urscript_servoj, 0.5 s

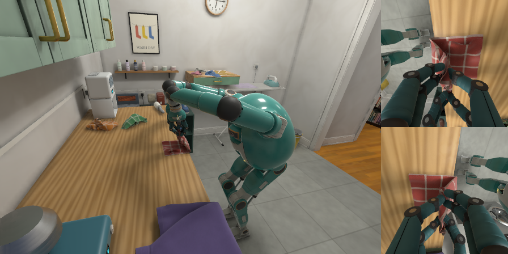R joints 122 47 -66 84 110 -101 -119, 503 -41 987, -15 11 -98, -98 -14 14, 0, tips 0 -7 145, 12 7 147, -12 4 147. L joints 138 49 -93 84 -54 86 54, 500 32 982, -16 -10 -98, 98 -13 -14, 0, tips 0 11 145, 12 -7 145, -12 -2 148. Torso joints 375. Base. Camera 666 847 1433, -24 -86 -44, -97 25 3
servoj([2.1247, 0.8241, -1.1470, 1.4683, 1.9227, -1.7670, -2.0850]) # right
rq_move(255) # right
set_thumb([0.000, -0.007, 0.145]) # right
set_index([0.012, 0.007, 0.147]) # right
set_middle([-0.012, 0.004, 0.147]) # right
servoj([2.4147, 0.8504, -1.6241, 1.4711, -0.9435, 1.5011, 0.9486]) # left
rq_move(255) # left
set_thumb([0.000, 0.011, 0.145]) # left
set_index([0.012, -0.007, 0.145]) # left
set_middle([-0.012, -0.002, 0.148]) # left
set_torso([0.375])
set_base([0.000, 0.000, 0.0000])

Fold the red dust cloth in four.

servoj([2.1194, 0.7862, -1.1607, 1.3786, 1.9180, -1.7908, -2.1260]) # right
set_thumb([0.000, 0.003, 0.141]) # right
set_index([0.012, -0.001, 0.143]) # right
set_middle([-0.012, -0.006, 0.143]) # right
servoj([2.3895, 0.8183, -1.6283, 1.3887, -0.9344, 1.5339, 0.9044]) # left
set_thumb([0.000, 0.005, 0.142]) # left
set_index([0.012, -0.006, 0.144]) # left
set_middle([-0.012, 0.006, 0.143]) # left
set_base([0.000, 0.000, 0.0003])
